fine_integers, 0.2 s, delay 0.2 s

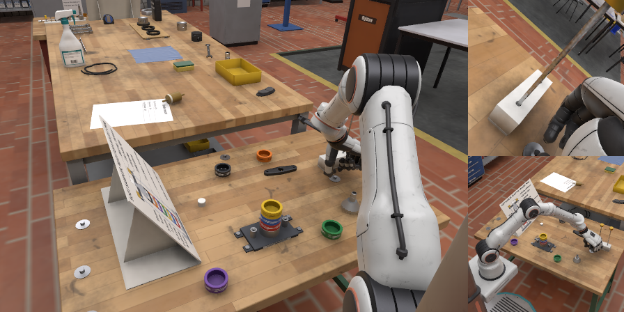R 684 -395 26, 0 1 -100, 26 -97 -1, 6, tips 24 46 154, 25 85 156, 9 62 105, -14 57 93, -30 55 84. Base. Camera -100 295 725, 78 -30 -55, -34 -94 3
68420,-39514,2569,-31084,-4080,16,575,2442,4624,15358,2542,8487,15572,864,6173,10492,-1405,5690,9297,-3044,5547,8401,0,0,0

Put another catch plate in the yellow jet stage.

68464,-39478,2421,-31122,-4093,-14,540,2437,4730,15427,2515,8564,15572,827,6183,10546,-1406,5693,9354,-3021,5546,8417,1,4,0
